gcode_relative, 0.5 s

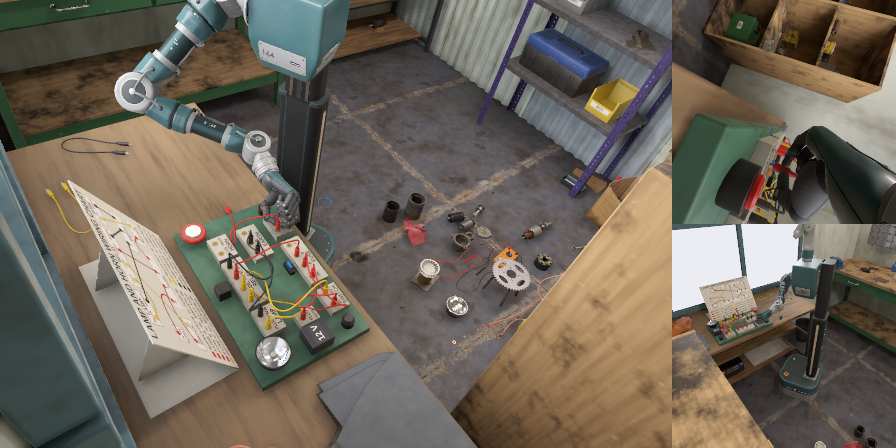R 375 176 842, 88 26 -39, -28 96 0, 0, tips 17 36 106, 19 56 108, 6 45 63, -10 43 56, -22 42 51. Base. Camera 1112 546 1791, -64 -19 -74, -43 89 14

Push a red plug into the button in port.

G91 G1 X-0.9 Y0.8 Z-2.2
M100 (thumb) 1.2 1.2 -0.4
M100 (index) 0.4 -1.4 -2.3
